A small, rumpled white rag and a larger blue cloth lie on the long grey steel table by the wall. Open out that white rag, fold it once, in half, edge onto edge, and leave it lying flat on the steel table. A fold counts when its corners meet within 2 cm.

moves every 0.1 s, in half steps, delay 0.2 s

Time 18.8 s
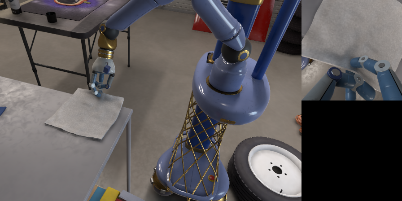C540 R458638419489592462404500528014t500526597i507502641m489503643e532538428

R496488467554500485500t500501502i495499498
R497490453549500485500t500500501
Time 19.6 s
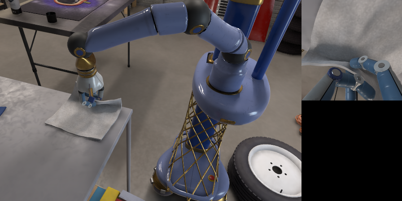C540 R455636401503599512404500528014t500526598i507501641m489503643e530555403

R471508442488500504500t500500501
R474504440490500503500t500501501
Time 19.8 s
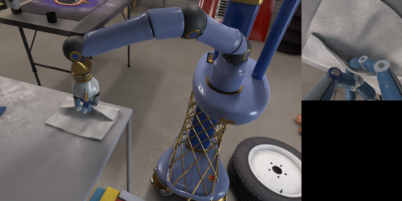C540 R451637394502600507404500528014t500527597i507501641m489503643e527559404

R474504439493500502500t500501502
R481504451493500502500t500501502
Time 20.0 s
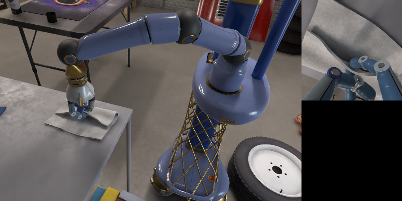C540 R448638387501600503404500528014t500527598i507501641m489503643e525564404

R491502478t500500501
Ri494499497
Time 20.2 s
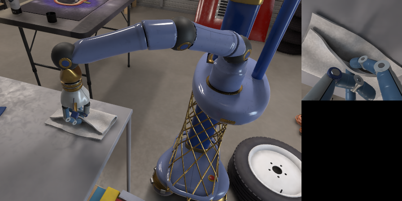C540 R445638381500600501404500528015t500527599i507501641m489503643e522569404

Rt500499500
R498500499
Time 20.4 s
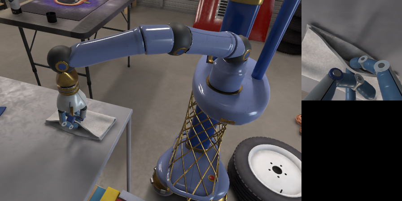C540 R445638379500600500404500528015t500528600i507501641m489503643e522570404

Rt500499499
hold
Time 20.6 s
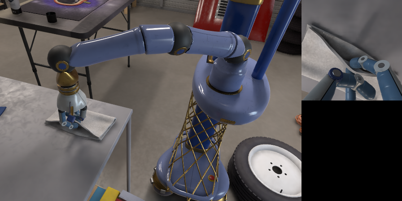C540 R445638379500600500404500528014t500527600i507501641m489503643e522570404

Rt500500498
Rt500501499
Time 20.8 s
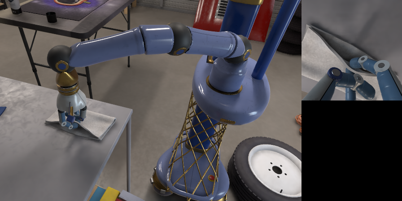C540 R445639379500600500404500528014t500526598i507501641m489503643e522570404

Rt500501500
Rt500501501
Rt500500501
Rt500499499
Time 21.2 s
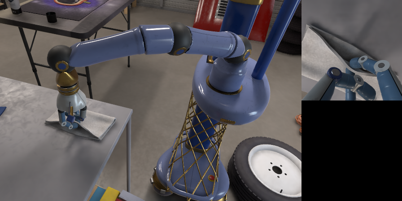C540 R445638379500600500404500528014t500527598i507501641m489503643e522570404

Rt500499500
Rt500499499
hold
Rt500500499
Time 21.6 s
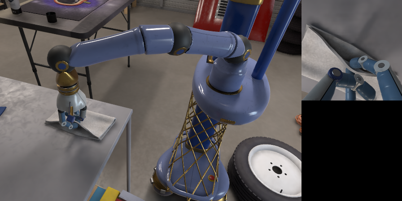C540 R445638379500600500404500528014t500526597i507501641m489503643e522570404

hold
Rt500501500
Rt500501501
Rt500501502
Rt500501502
Rt500500501
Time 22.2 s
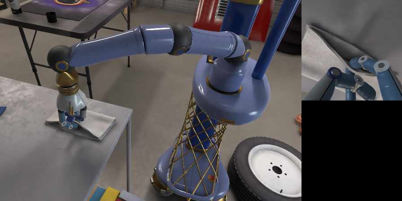C540 R445638379500600500404500528014t500527598i507501641m489503643e522570404

Rt500499499
Rt500499500
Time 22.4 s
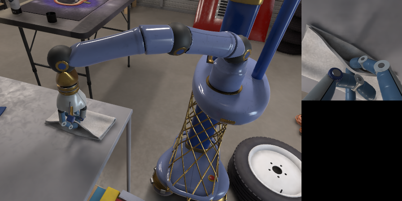C540 R445638379500600500404500528014t500527599i507501641m489503643e522570404

hold
Rt500499499
hold
Rt500500499i504505503m497505502
Ri503504502m497505501
Rt500501501i503504502m497504501
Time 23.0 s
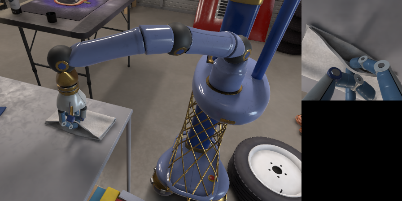C540 R445638379500600500404500528014t500526598i507501641m489503643e522570404

Ri504503501m497503501
Rm496503501
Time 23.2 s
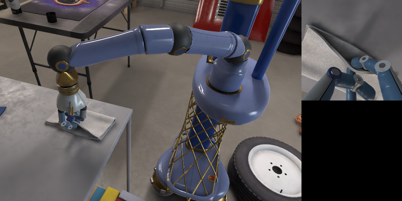C540 R445638379500600500404500528019t500527598i509505643m487507644e522570404

Rt500499499i504502501m496503501
Ri504503501m496502501
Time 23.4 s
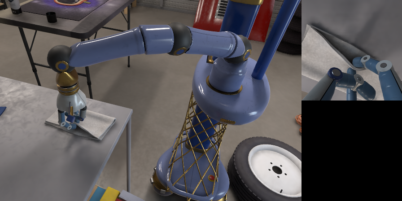C540 R445638379500600500404500528022t500527599i511506643m485508644e522570404

Ri504503501m496502501
Rt500500499i504503501m496502501
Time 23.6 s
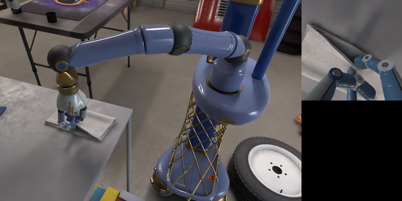C540 R445638379500600500404500528025t500527598i513507644m483510645e522570404

Ri505502501m496502501
Ri505502501m496502501
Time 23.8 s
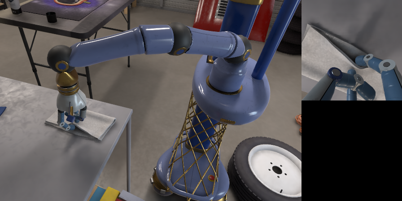C540 R445638379500600500404500528028t500526598i515509644m481511645e522570404

Rt500500501i505502501m496502500
Rt500501502i504503501m496502500
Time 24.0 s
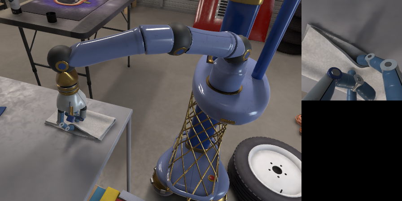C540 R445638379500600500404500528032t500526597i518510645m479512646e522570404

Rt500501502i504503501m496502500
Rt500501502i504503501m497502501
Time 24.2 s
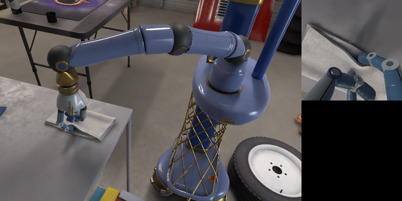C540 R445638379500600500404500528036t500527597i521512646m476513646e522570404

Rt500501502i504502500
Rt500501502i504502500
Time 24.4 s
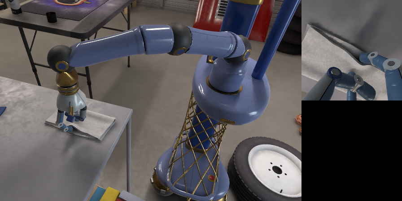C540 R445638379500600500404500528040t500527599i523513646m474515646e522570404

Rt500501503i504502501m499501500
R500492500498500499500t500479530i495497501m506497500
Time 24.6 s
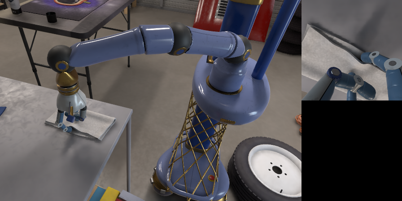C540 R445638379500600500404500528043t500528600i525515646m473515647e522570404

R499476496493500502500t500449542i499499500m501499500
R500458494486500504500t500444536i504502500m496503500
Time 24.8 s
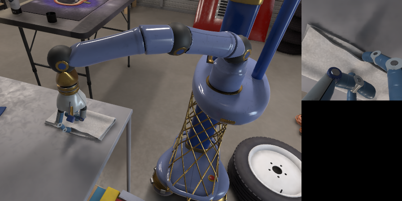C540 R445638379500600500404500528045t500528603i527516647m473516647e522569404

R504442499484500505500t500454517i511507499m489506499
R508430507485500506500t500469505i515509499m485508499
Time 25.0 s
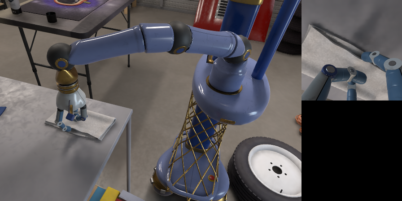C540 R445635378499600496404500528025t500496637i525514647m475514647e523565405

R515424511488500504500t500476502i516509500m484509500
R518422515490500503500t500481500i516509500m484510500e530444512
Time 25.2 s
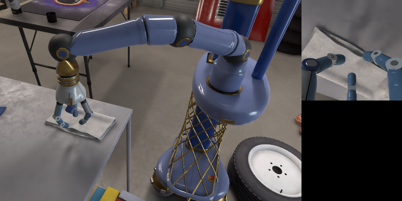C540 R445628379497599490404500528054t500467646i532518647m468518647e526558407

R518420515491500501500t500481500i516509500m484510500e527452513
R514434513491500501500t500481500i516509500m484509500
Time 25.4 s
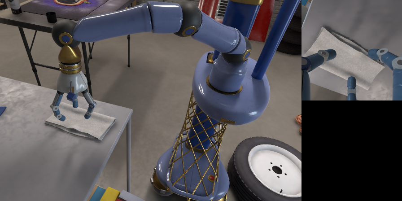C540 R447619380495599485404499528080t500452647i541524647m459524647e529551408

R506466508t500482500i516509500m484509500
R501492503t500482500i516509500m484509500
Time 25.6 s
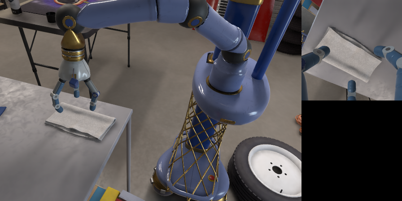C540 R449611381494598481404500528102t500441647i551529647m449530647e532546410

Ri512507500m488507500
Rt500493499i507504499m493504499
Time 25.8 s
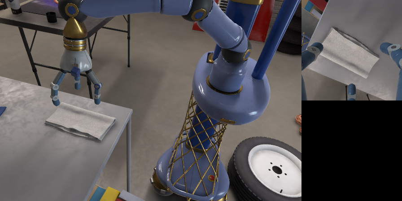C540 R449608382494598480404500528126t500429647i561535647m438536647e532546411

Rt500497500
Rt500498500
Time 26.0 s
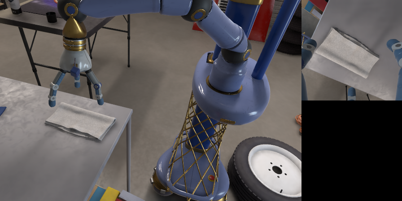C540 R449609382494598480404500528142t500420647i570540647m430541647e532546411

hold
hold
